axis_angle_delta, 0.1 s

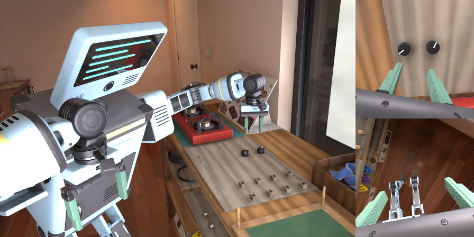R 352 -175 1110, 0 0 -100, 0 -100 0, 110. L 351 601 1006, 0 0 -100, -82 -57 0, 47. Base. Camera 818 -444 1479, -61 72 -33, 78 62 -8

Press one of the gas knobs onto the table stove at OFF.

right position: 0.0 0.0 -0.1; rotation: -0.10 0.98 0.15 0.1
left position: 3.1 0.4 -1.9; rotation: 0.00 0.00 1.00 3.0
base: 0.0 0.0 0.0
